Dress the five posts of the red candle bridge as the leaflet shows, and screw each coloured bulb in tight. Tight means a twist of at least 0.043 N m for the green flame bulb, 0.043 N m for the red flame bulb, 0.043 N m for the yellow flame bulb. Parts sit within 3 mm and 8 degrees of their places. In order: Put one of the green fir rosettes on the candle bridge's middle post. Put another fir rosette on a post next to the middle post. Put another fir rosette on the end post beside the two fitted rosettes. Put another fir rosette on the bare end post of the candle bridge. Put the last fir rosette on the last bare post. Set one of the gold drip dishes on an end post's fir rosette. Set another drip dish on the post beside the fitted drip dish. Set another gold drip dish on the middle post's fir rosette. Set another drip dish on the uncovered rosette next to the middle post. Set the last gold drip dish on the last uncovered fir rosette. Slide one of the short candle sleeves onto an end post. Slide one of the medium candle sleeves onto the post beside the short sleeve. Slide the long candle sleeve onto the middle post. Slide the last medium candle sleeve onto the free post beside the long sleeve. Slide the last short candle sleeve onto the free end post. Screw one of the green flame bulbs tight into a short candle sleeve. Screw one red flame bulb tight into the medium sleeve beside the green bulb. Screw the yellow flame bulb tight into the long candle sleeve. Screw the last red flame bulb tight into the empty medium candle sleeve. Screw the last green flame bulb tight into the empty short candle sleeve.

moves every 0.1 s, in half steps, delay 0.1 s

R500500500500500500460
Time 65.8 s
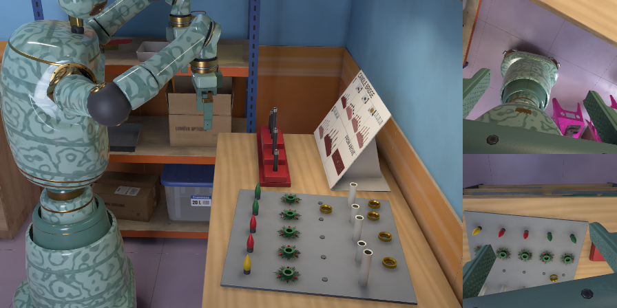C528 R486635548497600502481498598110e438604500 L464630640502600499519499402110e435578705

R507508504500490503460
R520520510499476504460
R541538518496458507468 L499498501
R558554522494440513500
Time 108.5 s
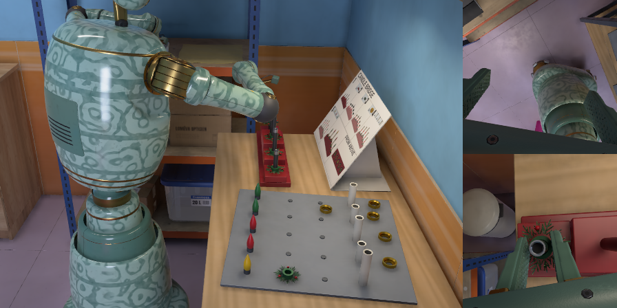C528 R544698684552585505513498401026e528652609 L427672723502600500572499431110e356614738

R499516499
R499504499
hold
hold
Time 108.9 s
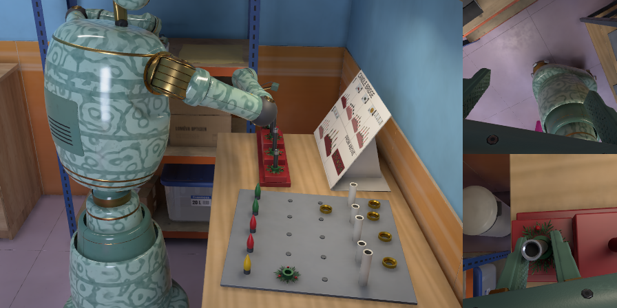C528 R544701684552585505513498401026e527653609 L427672723502600500572499431110e356614737

R499500499500500500515
R499500499500500500512
hold
hold
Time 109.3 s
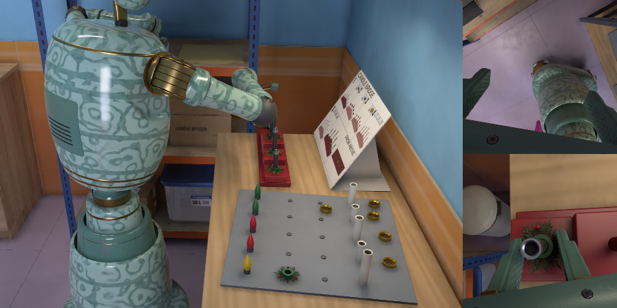C528 R544702684552585505513498401038e527653609 L427672723502600500572499431110e356614737

hold
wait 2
R500476500
R500450500
R500420500
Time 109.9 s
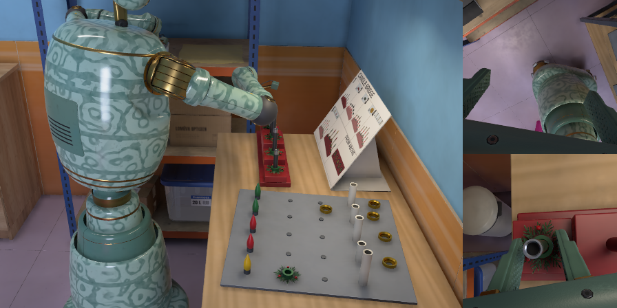C528 R544697684552585506513498401038e528651609 L427672723502600500572499431110e356614737

R499402499
R501390493500502500500
R503392479500504500500
R510408450499506501500
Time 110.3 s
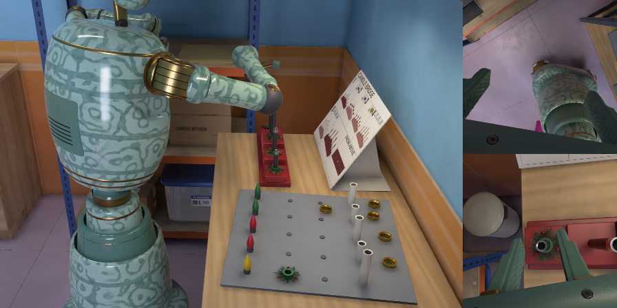C528 R544675682552585506512499401038e533640609 L427672723502600500572499431110e356614737

R518426420499510501500
R522446401500512500500e542436420
R524462390499514499500e536436406
R524476387497514500500
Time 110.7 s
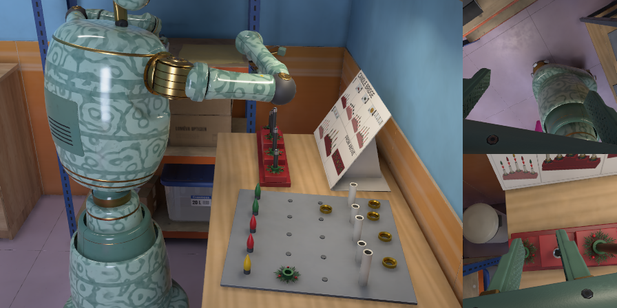C528 R548663663553585502505499400038e541628593 L427672723502600500572499431110e356614737

R525482385497514503500
R523488384497514503500
R521492384499514501500
R519494383499514501500
